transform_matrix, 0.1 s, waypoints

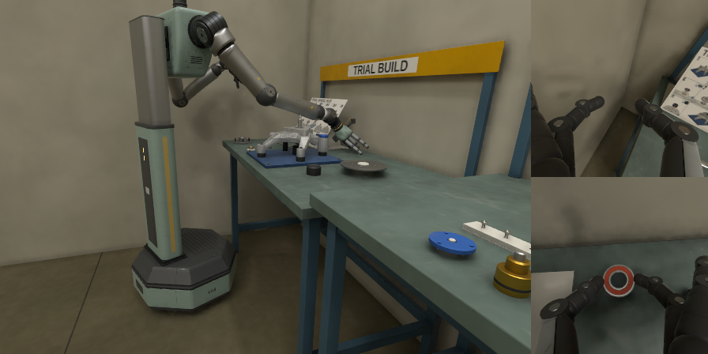R 741 -534 800, 63 -28 -73, -38 -92 2, 37, tips 0 -29 144, 23 95 136, 0 26 146, -23 94 136. L 613 191 1120, 85 6 -53, 7 -100 1, 39, tips 0 29 145, 23 -103 129, 0 -28 147, -23 -102 129. Base. Camera -649 -1424 1088, 63 73 -28, 76 -65 1
right matrix: 0.676 -0.382 0.631 0.741 -0.265 -0.924 -0.276 -0.534 0.688 0.020 -0.725 0.800; gripper: 0.037; thumb: 0.000 -0.029 0.144; index: 0.023 0.095 0.136; middle: 0.000 0.026 0.146; ring: -0.023 0.094 0.136
left matrix: 0.527 0.074 0.847 0.613 0.048 -0.997 0.058 0.191 0.849 0.010 -0.529 1.120; gripper: 0.039; thumb: 0.000 0.029 0.145; index: 0.023 -0.103 0.129; middle: 0.000 -0.028 0.147; ring: -0.023 -0.102 0.129
base: 0.000 0.000 0.000

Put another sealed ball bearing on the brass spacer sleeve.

right matrix: 0.674 -0.377 0.635 0.741 -0.258 -0.926 -0.276 -0.534 0.692 0.022 -0.721 0.800; gripper: 0.023; thumb: 0.000 -0.014 0.141; index: 0.023 0.088 0.140; middle: 0.000 0.005 0.140; ring: -0.023 0.090 0.140
left matrix: 0.529 0.073 0.845 0.613 0.047 -0.997 0.057 0.191 0.847 0.010 -0.531 1.120; gripper: 0.038; index: 0.023 -0.102 0.130; middle: 0.000 -0.027 0.146
base: 0.000 0.000 -0.001
